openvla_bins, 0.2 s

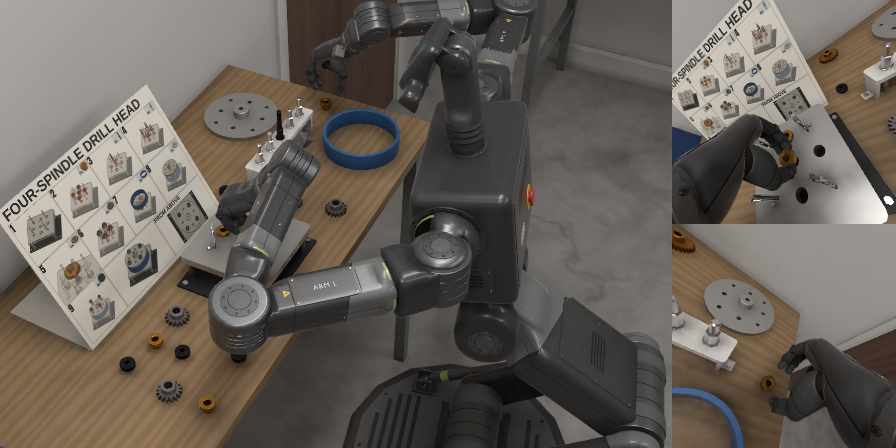R -18 -310 2274, 1 73 68, -83 -37 41, 42, tips 15 18 124, 24 75 125, 6 75 125, -10 40 66, -21 39 60. L -167 6 1885, 0 71 70, 95 22 -22, 20, tips 15 -30 124, 23 -64 125, 6 -65 125, -10 -43 56, -22 -42 51. Camera 1391, 0 -73 -68

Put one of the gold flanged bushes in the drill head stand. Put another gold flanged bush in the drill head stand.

128 128 128 128 128 128 112 128 128 128 128 128 128 128 128 128 128 128 128 128 128 128 128 128 128 128 128 128 13 127 128 128 128 128 128 128 128 128 128 128 128 128 128 128
